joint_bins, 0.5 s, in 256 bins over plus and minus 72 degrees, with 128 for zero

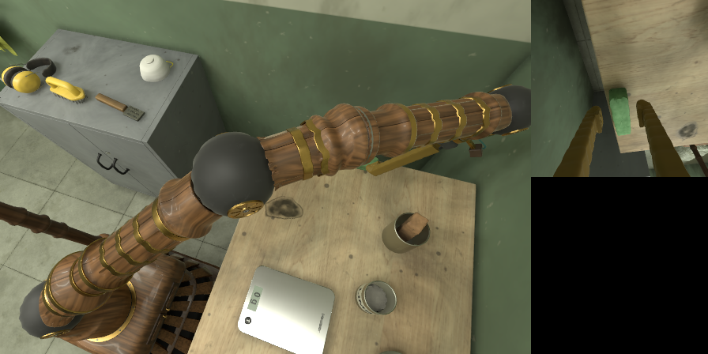R joints -37 51 54 19 101 36, 742 671 66, -55 0 -84, 1 -100 0, 66. Camera 612 200 804, -21 38 -90, 94 32 -8

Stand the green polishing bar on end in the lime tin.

128 128 134 128 122 127 91
